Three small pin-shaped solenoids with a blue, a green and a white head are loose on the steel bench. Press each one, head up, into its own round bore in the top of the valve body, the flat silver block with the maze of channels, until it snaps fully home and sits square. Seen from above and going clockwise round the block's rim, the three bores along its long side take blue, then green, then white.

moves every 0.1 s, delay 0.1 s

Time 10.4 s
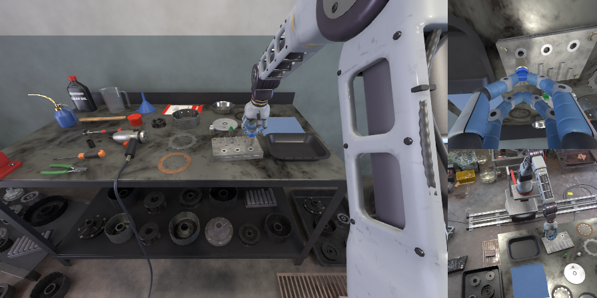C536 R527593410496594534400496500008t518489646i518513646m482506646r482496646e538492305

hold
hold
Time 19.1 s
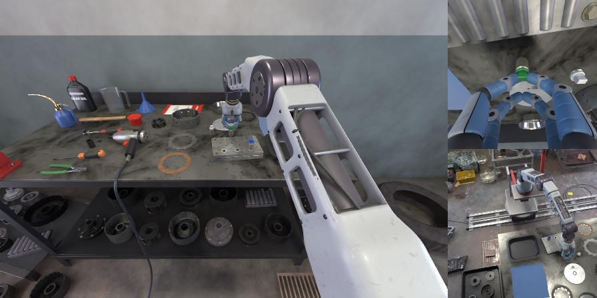C536 R506605448500593537400500500010t518488647i518514647m482506646r482494646e525527334

hold
R500500500
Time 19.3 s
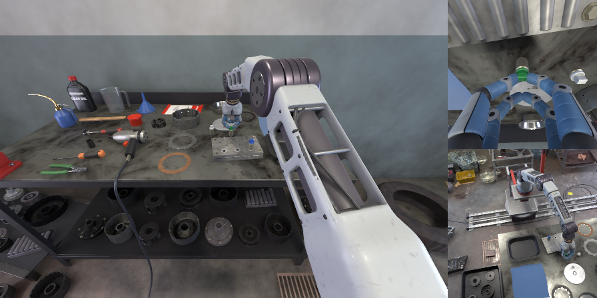C536 R506605448500593537400500500009t518488647i518513646m482505646r482494646e525527334

R500496500
R500490499
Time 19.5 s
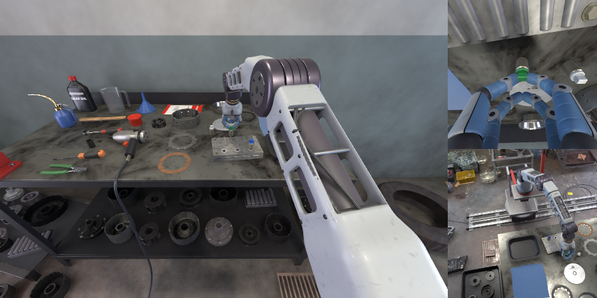C536 R506605448500593536400500500009t518488647i518513646m482505646r482494646e525527334

R501479496
R502471490500500501500
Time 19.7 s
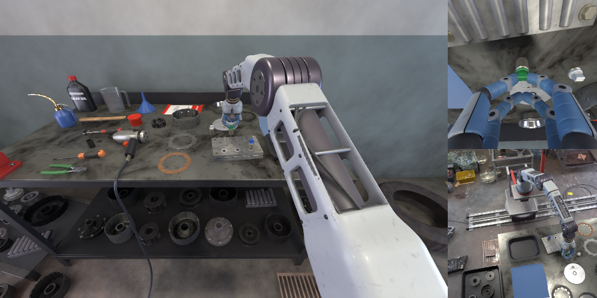C536 R506603448500593537400500500009t518488647i518513646m482505646r482494646e525526334

R504470477t500511495i500484493m500486493r500514493
R506474464500500501500t500513494i500482492m500484492r500516492
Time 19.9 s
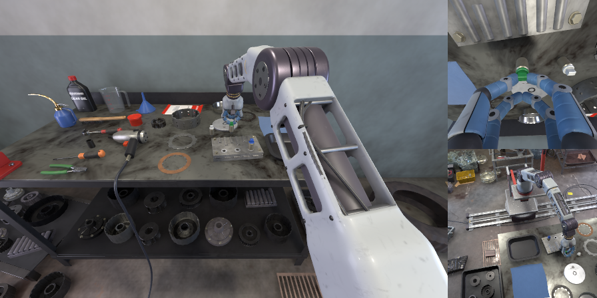C536 R506596445499593537400499500009t518488647i518513646m482505646r482494646e526522332

R507483454500500501500t500515493i500479490m500481490r500519490
R507494450499500502500t500516492i500476488m500478488r500522488
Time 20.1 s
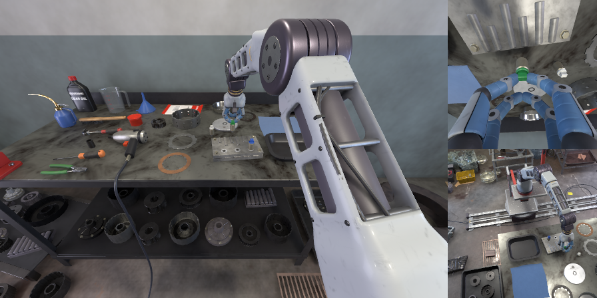C536 R508591436498593537400498500009t518489646i518513646m482505646r482494646e527513325

R508499448t500518491i500473486m500476486r500524486
R508500450t500520490i500471484m500473484r500526484
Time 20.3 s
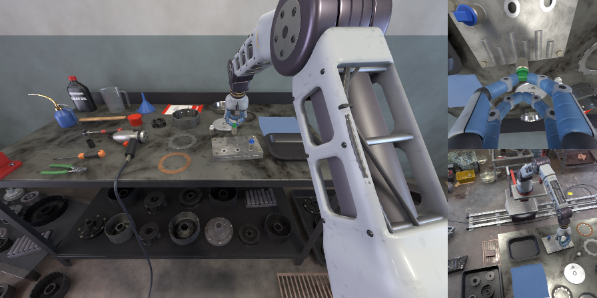C536 R509591426497593537400497500008t518489646i518513646m482505646r482495646e529503317

R507502456499500501500
R505506465m500474484
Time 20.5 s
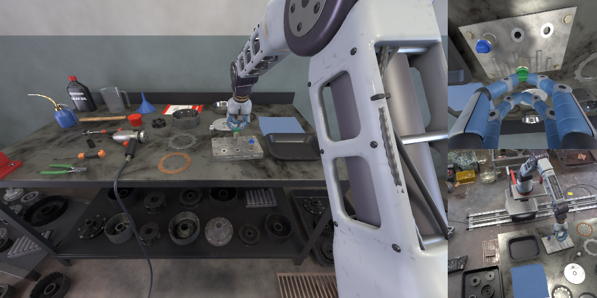C536 R511591416497593537400496500008t518489646i518513646m482505646r482495646e531496309

R504508478
R502508489
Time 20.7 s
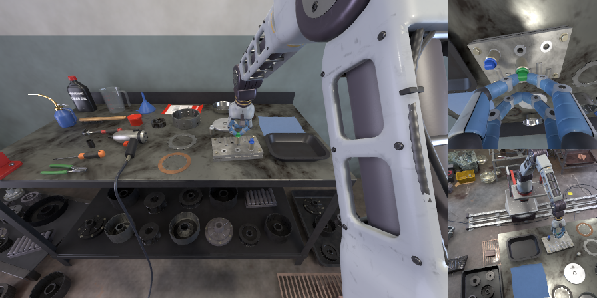C536 R512592409496593537400496500008t518489646i518513646m482505646r482495646e532492304

R501506496
hold
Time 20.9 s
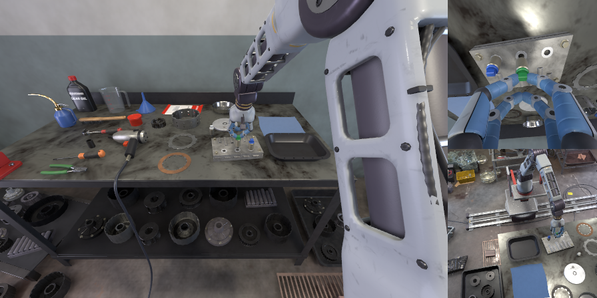C536 R512594407496593536400496500008t518489646i518513646m482505646r482495646e532491303

hold
hold
hold
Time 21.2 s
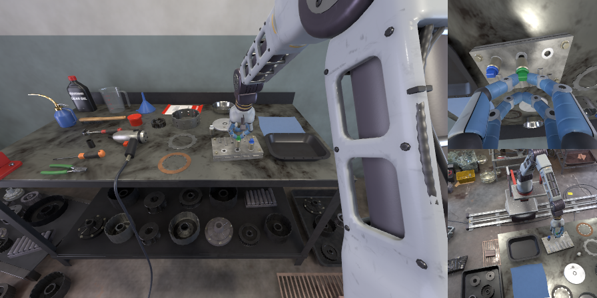C536 R512594407496593536400496500008t518489646i518513646m482505646r482495646e532491303

hold
R499499500
hold
R499500500
